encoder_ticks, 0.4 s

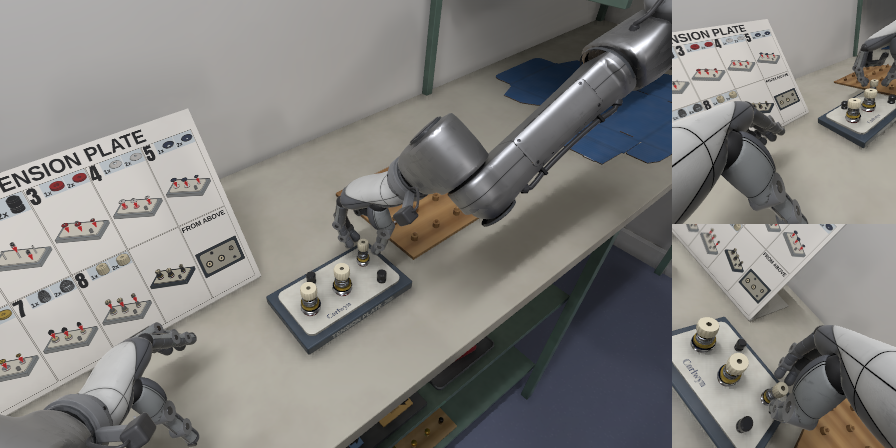R joints 85 75 -105 137 34 -55 90, 557 -207 76, 0 -1 -100, 97 23 0, 27, tips 15 29 134, 26 73 135, 7 73 135, -11 43 72. L joints 63 75 -72 117 -106 26 -133, 532 127 78, -6 -46 -89, -91 40 -15, 104, tips 9 10 133, 25 -112 135, 6 -113 135, -11 -113 131. Torso joints 681. Base. Camera 189 160 601, 56 -47 -68, -67 -74 -4
3016,2903,858,3606,2440,1425,3069,27,15,29,134,26,73,135,7,73,135,-11,43,72,2760,2899,1224,3380,839,2340,529,104,9,10,133,25,-112,135,6,-113,135,-11,-113,131,681,0,0,2048

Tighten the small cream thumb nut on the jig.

3038,2933,823,3579,2463,1582,2900,28,15,29,134,26,73,135,7,73,135,-11,44,72,2760,2899,1224,3380,838,2341,530,104,9,10,133,25,-112,135,6,-113,135,-11,-113,131,682,0,0,2048
